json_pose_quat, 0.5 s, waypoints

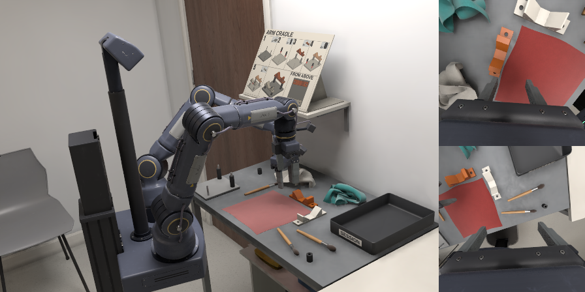R 463 -189 242, 0 0 -100, 0 -100 0, 110. L 552 47 87, 2 -3 -100, -87 -49 -1, 59. Base. Camera -104 -1548 913, 23 91 -35, 95 -28 -11
{"right": {"position": [0.463, -0.189, 0.242], "rotation": [0.000, -1.000, 0.000, 0.001], "gripper": 0.110}, "left": {"position": [0.552, 0.047, 0.087], "rotation": [0.006, 0.863, -0.504, 0.017], "gripper": 0.059}, "base": [0.000, 0.000, 0.000]}

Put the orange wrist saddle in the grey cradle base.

{"left": {"position": [0.611, -0.007, 0.061], "rotation": [0.001, 0.801, -0.599, 0.000], "gripper": 0.062}}
